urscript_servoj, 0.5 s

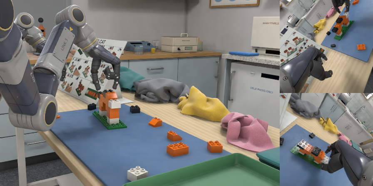R joints -51 44 5 91 -34 -106 35, 461 87 140, 0 0 -100, 100 -10 0, 24, tips 15 20 124, 15 75 126, 6 44 74, -10 40 66, -21 39 59. L joints 70 34 -24 107 57 -114 -42, 378 391 123, 0 0 -100, -86 51 -1, 25, tips 15 -19 124, 15 -75 125, 6 -44 74, -10 -40 66, -21 -39 59. Torso joints 534. Base. Camera 43 -829 338, 50 84 -22, 86 -51 2
servoj([-0.8946, 0.7643, 0.0835, 1.5840, -0.5864, -1.8554, 0.6105]) # right
rq_move(190) # right
set_thumb([0.015, 0.020, 0.124]) # right
set_index([0.015, 0.075, 0.126]) # right
set_middle([0.006, 0.044, 0.074]) # right
set_ring([-0.010, 0.040, 0.066]) # right
set_little([-0.021, 0.039, 0.059]) # right
servoj([1.2199, 0.6014, -0.4178, 1.8710, 0.9975, -1.9976, -0.7392]) # left
rq_move(188) # left
set_thumb([0.015, -0.019, 0.124]) # left
set_index([0.015, -0.075, 0.125]) # left
set_middle([0.006, -0.044, 0.074]) # left
set_ring([-0.010, -0.040, 0.066]) # left
set_little([-0.021, -0.039, 0.059]) # left
set_torso([0.534])
set_base([0.000, 0.000, 0.0000])

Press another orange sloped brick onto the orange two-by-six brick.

servoj([-0.7940, 0.7439, 0.1126, 1.6388, -0.3778, -1.7707, 0.3034]) # right
set_index([0.015, 0.074, 0.125]) # right
servoj([1.2207, 0.5995, -0.4184, 1.8700, 0.9965, -1.9966, -0.7413]) # left
set_thumb([0.016, -0.019, 0.124]) # left
